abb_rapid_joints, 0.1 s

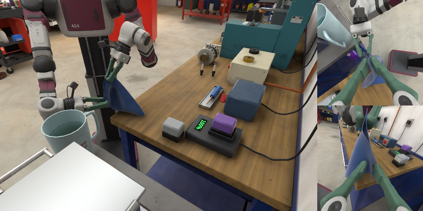R joints 39 0 27 -99 91 -116, 441 57 987, -27 94 -19, 96 27 0, 17. L joints 23 19 120 -127 110 -31, 394 93 1078, 25 -52 -82, -92 -39 -3, 2. Torso joints 875. Camera 1132 157 1453, -79 16 -59, 20 98 0
T_ROB_R: MoveAbsJ [39.3,-0.1,26.8,-99.0,91.0,-116.3], vmax, fine, tool0;
T_ROB_R: g_MoveTo 16.5;
T_ROB_L: MoveAbsJ [22.6,18.7,120.0,-126.8,109.9,-31.4], vmax, fine, tool0;
T_ROB_L: g_MoveTo 2.5;
Set_torso [875.1];

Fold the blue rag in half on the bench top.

T_ROB_R: MoveAbsJ [38.1,-0.2,29.0,-99.3,91.3,-115.2], vmax, fine, tool0;
T_ROB_R: g_MoveTo 14.6;
T_ROB_L: g_MoveTo 0.0;
